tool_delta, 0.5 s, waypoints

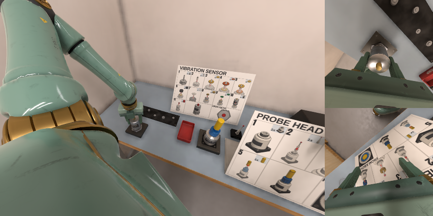R 516 296 80, 0 100 0, -71 0 71, 110. L -150 471 368, 0 100 1, 99 0 10, 53. Base. Head 48 45. Camera 546, 0 71 71, 100 0 0

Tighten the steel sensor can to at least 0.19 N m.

R500500500 L499500499500500592494 B500500500
